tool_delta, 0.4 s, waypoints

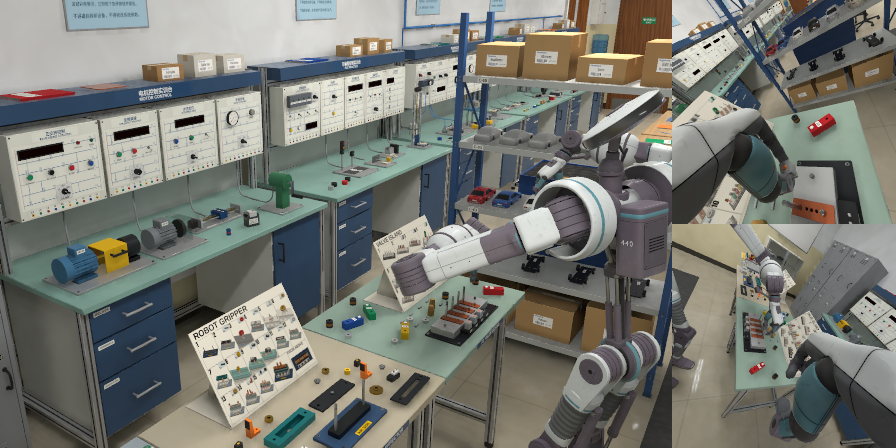R 882 785 2517, -1 100 0, -93 -1 -36, 22, tips 24 29 133, 25 88 135, 9 54 92. L 536 1024 2270, -1 100 0, -8 0 -100, 8, tips 21 -37 153, 24 -75 154, 9 -55 79. Base. Camera 1169, 0 34 94, 100 0 0

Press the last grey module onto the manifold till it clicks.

R500500500500500500501t500500500i500500500m500499500 L536558536499501546492t503480494i503518494m500500500 B500500500
